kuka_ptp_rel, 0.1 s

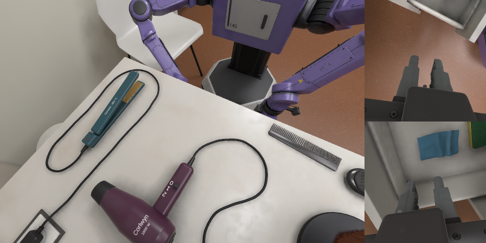R joints 93 42 51 108 -90 -62 -2, 441 -185 379, 8 0 -100, 100 0 8, 26. L joints 144 33 15 126 -61 -33 -12, 437 211 528, 17 -14 -98, -96 -26 -13, 21. Torso joints 378. Camera 830 180 1241, -32 -32 -89, -52 84 -12

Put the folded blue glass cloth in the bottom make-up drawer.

R: PTP_REL {A1 1.79, A2 0.80, A3 0.13, A4 1.39, A5 1.92, A6 -1.31, A7 0.11}
L: PTP_REL {A1 0.05, A2 0.00, A3 0.02, A4 0.01, A5 0.06, A6 -0.06, A7 0.00}
